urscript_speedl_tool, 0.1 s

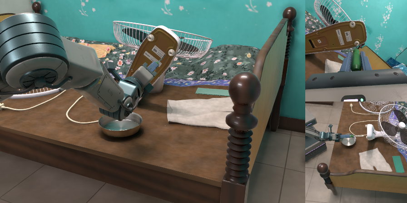R -10 297 965, 41 -14 90, 57 -73 -37, 23. Camera 1007, -1 39 92, 100 2 0

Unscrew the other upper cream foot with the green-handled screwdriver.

speedl(in_tool([-0.016, 0.011, 0.009, -0.02, 0.05, 2.19]), a=5)
rq_move(255)
